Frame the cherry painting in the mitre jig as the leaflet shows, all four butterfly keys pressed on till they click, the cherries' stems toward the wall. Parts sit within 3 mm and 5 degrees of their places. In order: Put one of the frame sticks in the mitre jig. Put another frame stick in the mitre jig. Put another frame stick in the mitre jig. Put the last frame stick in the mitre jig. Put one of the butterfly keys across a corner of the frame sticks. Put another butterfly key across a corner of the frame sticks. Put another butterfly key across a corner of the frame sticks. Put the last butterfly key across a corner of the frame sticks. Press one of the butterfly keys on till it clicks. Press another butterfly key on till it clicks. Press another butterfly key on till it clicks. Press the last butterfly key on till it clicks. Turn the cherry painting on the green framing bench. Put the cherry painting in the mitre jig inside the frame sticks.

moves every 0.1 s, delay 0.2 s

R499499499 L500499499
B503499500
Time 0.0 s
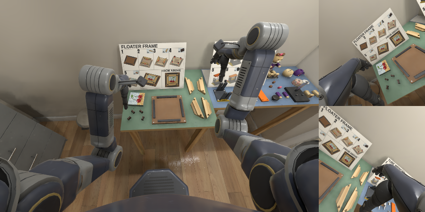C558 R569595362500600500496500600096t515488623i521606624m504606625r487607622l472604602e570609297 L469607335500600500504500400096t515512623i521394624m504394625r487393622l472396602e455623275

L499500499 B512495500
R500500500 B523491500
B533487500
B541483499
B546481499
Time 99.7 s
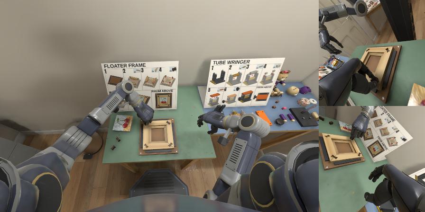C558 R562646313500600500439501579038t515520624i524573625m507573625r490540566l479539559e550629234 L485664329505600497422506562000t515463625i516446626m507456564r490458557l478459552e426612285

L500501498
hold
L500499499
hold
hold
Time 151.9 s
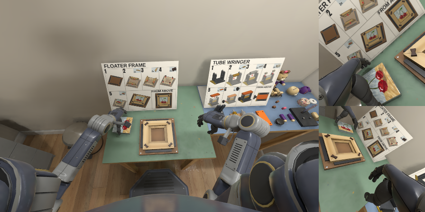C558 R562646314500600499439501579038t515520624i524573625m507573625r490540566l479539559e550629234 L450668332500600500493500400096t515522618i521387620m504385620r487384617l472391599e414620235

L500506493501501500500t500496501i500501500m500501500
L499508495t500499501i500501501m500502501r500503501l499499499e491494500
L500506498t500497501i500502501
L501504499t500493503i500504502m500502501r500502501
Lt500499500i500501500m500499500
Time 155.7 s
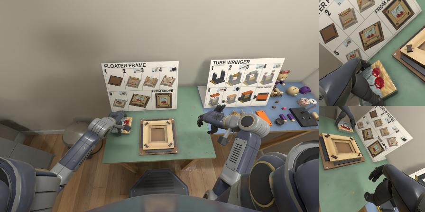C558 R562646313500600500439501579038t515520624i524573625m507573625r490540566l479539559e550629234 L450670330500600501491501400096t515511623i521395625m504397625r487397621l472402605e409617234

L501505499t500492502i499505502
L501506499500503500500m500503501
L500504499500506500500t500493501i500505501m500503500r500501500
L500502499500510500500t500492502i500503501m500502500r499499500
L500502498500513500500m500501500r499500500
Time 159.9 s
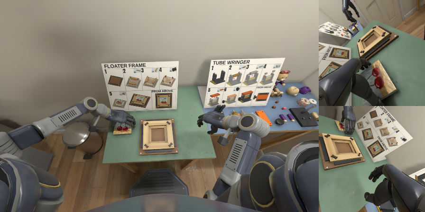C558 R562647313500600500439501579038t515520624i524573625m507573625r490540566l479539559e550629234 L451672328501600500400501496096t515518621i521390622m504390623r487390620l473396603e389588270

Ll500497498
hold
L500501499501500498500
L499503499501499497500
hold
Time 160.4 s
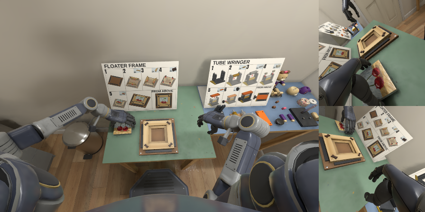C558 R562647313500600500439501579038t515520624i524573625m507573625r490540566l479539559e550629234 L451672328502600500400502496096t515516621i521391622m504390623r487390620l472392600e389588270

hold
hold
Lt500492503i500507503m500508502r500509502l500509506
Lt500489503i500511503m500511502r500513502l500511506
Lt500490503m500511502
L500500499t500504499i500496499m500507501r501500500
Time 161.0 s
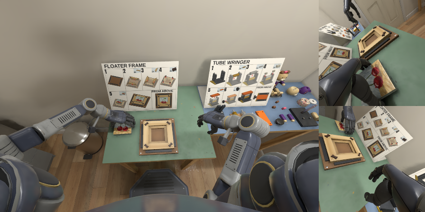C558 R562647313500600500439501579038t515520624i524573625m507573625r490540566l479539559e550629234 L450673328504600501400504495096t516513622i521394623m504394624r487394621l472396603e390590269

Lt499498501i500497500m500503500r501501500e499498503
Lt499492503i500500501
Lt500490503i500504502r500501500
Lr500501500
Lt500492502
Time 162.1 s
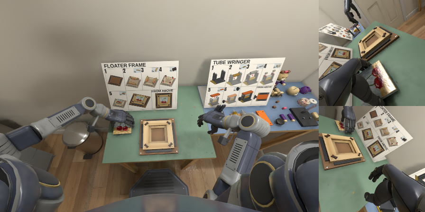C558 R562646313500600500439501579038t515520624i524573625m507573625r490540566l479539559e550629234 L451670328504600501400504495096t516512623i521395624m504398625r488398621l472403606e389588269

L501498499
hold
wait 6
L501496499499501500500
L501493499498501499500t499493502i499502501r500503501
L502487500498501499500
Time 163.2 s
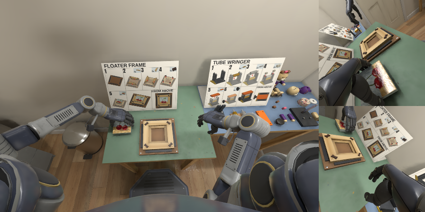C558 R562646313500600500439501579038t515520624i524573625m507573625r490540566l479539559e550629234 L451668328504600501400504495096t516512623i521395624m504398625r488398621l472403606e388587269

L504483499497501499500
L511481497497501499500e499488508
L520483494497501499500
L527489492497501500500
L531495491497501500500i501499500m501504500r500502501
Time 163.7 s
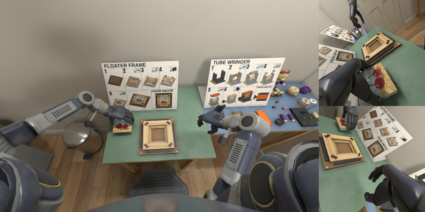C558 R562646313500600500439501579038t515520624i524573625m507573625r490540566l479539559e550629234 L453661328506600496400505496096t515512623i520397625m504398625r487398622l472403606e388584271

L532498491499501499500e507500514
L534498490
L534498490
L535499490500500500500i500502501r500501500
L534499490e512499518
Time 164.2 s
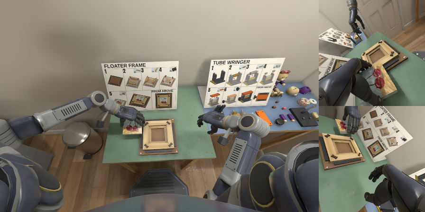C558 R562647313500600499439501579038t515520624i524573625m507573625r490540566l479539559e550629234 L469658323506599492400506498096t516512623i521396625m504398625r487398622l472403606e390583278

L533499490
L533500490
L533501490
L531501491e517500519
L529502492
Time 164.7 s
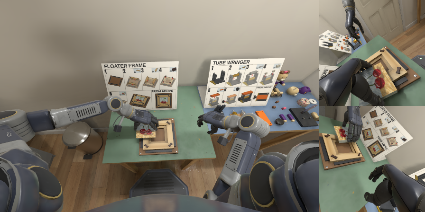C558 R562647313500600500439501579038t515520624i524573625m507573625r490540566l479539559e550629234 L488659318506599492400506498096t515512623i521397625m504398625r487398622l472403606e397583287

L523504494
L517506495
L509506496
L502505498
L499503499
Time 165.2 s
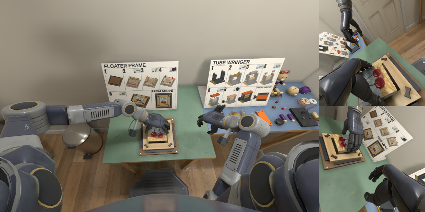C558 R562647313500600499439501579038t515520624i524573625m507573625r490540566l479539559e550629234 L502661314506599492400506498096t515512623i521397625m504398625r487398622l472403606e405584295

hold
hold
hold
L500500498499500500500
L500501498496500500500
L499502498494500500500
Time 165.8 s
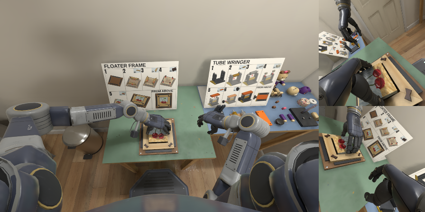C558 R562647313500600500439501579038t515520624i524573625m507573625r490540566l479539559e550629234 L502663314506599492400506498096t515512623i521397625m504398625r487398622l472403606e406586295

L499502499493500500500
L500502500494500500500i499500500m499504500r501502500e505502503
L501502499495500500500
hold
L500499499499500500500
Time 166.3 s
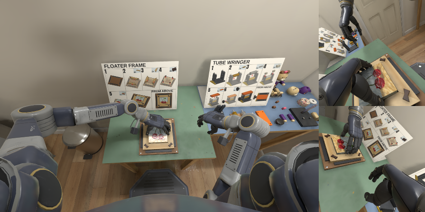C558 R562647313500600500439501579038t515520624i524573625m507573625r490540566l479539559e550629234 L502664313506598482400506497096t515512623i521397625m504398625r487398622l472403606e408588295

hold
hold
hold
L500500500
L500501500499500500500
hold
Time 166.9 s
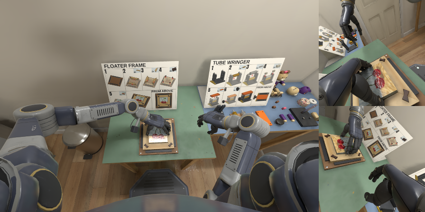C558 R562647313500600500439501579038t515520624i524573625m507573625r490540566l479539559e550629234 L502664313506598479400506497096t515512623i520396625m503398625r488398621l472403606e408588295

hold
Li501501500m501504500r500503501
hold
hold
L500500499t500497501m500502500r500501500
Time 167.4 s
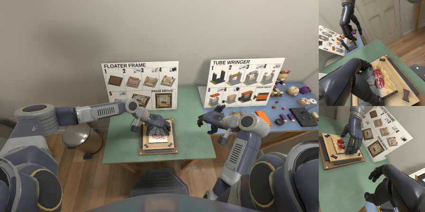C558 R562647313500600500439501579038t515520624i524573625m507573625r490540566l479539559e550629234 L502664313506597478400506497096t515512623i521397625m503398625r488398622l472403606e409589295

Lt500499500i499500500m499500500r500500499
Lt500501500i499499500m500498500r500498500l500498499
Lt500502499i499497499m500497500r500497500l500497498
Lt500504499i500496499m500496500r500495500l500495498
Lt500507497i500493496m500492498r500493498l500490494
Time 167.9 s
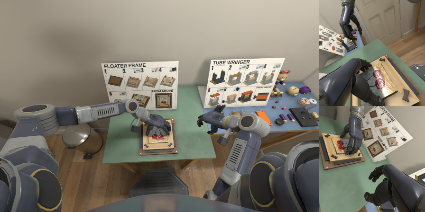C558 R562647313500600500439501579038t515520624i524573625m507573625r490540566l479539559e550629234 L502665313506597478400506497096t515513623i520395624m503397625r488397621l472402605e409589295

Lt500507496m500493497r500492497l500490494
Lt500503498l500493495
Li501498499m501498499l500496497
Lt501499500
Lt501499500
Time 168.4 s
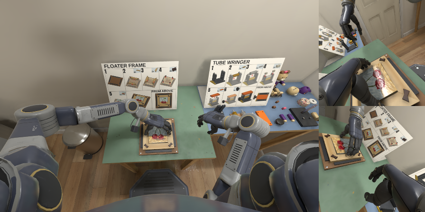C558 R562647313500600500439501579038t515520624i524573625m507573625r490540566l479539559e550629234 L502665313506597478400506497096t516520619i520388620m503388622r488387619l472391599e409589295

Lt499499500l499497498
L500498499t499502499i500499499m500498499r500498498
L500495499t499502499l499497497
L499490498502500501500
L498484497505500501500
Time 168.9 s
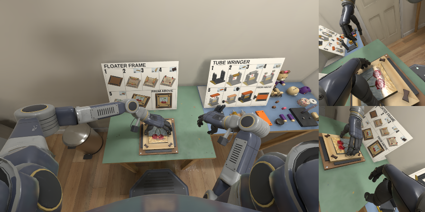C558 R562647313500600500439501579038t515520624i524573625m507573625r490540566l479539559e550629234 L502664313506597478400506497096t515519619i521387620m504387622r488386618l472389598e409589295

L497479496508500501500l500497498
L495476497510500502500
L495481497508500502500e492475505
L498491497504500501500l500499499
hold
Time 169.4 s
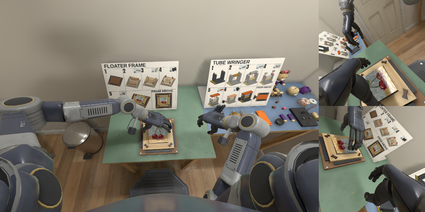C558 R562647313500600500439501579038t515520624i524573625m507573625r490540566l479539559e550629234 L500654313504599490400503497096t515520619i521387620m504385621r488385617l472388597e404580296

hold
hold
L497496498500498500500
L493491497501495500500
L485485495501492501500
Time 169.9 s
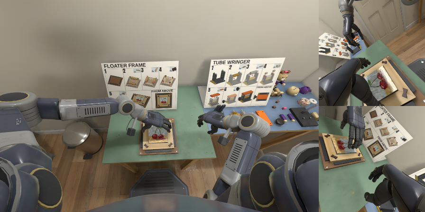C558 R562646313500600500439501579038t515520624i524573625m507573625r490540566l479539559e550629234 L500653313503600492400503497096t515520619i521387620m504385621r488385617l473390598e403576297

L476481493501489501500
L466482491501488501500e471476473
L460484489501488501500
L457486487501488501500
L457488487501488501500e473479455
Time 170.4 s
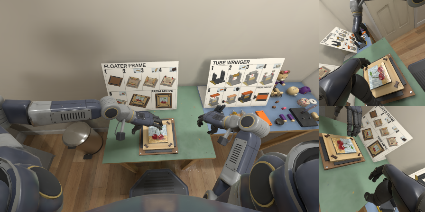C558 R562647313500600500439500579038t515520624i524573625m507573625r490540566l479539559e550629234 L487645310503600495402502479096t515520619i521387620m504385621r488385617l473390598e393567289

L458489487501488502500
L458488487501488502500
L457488487501489501500
L457489486500489501500e492479444
L461490487500488501500
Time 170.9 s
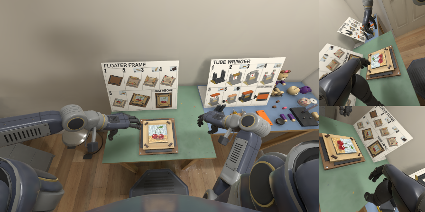C558 R562646313500600500439501579038t515520624i524573625m507573625r490540566l479539559e550629235 L463637303502600498410501456096t515520619i521387620m504385621r488385617l473390598e378554262

L468492489501489502500
L478495493501491502500
L486497496500494501500
L493499498
L498499499
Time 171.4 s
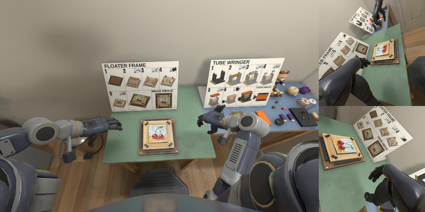C558 R562647314500600500439501579038t515520624i524573625m507573625r490540566l479539559e550629235 L445634299501600500420500440096t515520619i521387620m504385621r488385617l473390598e377547235

hold
hold
hold
hold
hold
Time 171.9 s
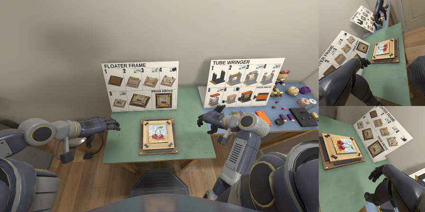C558 R562647314500600500439501579038t515520624i524573625m507573625r490540566l479539559e550629235 L444633298500600499421500439096t515520619i521387620m504385621r488385617l473390598e377546233

hold
hold
hold
hold
hold
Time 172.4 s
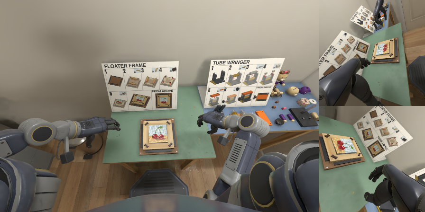C558 R562647314500600500439501579038t515520624i524573625m507573625r490540566l479539559e550629235 L444633298500600499421500439096t515520619i521387620m504385621r488385617l473390598e377546233

done
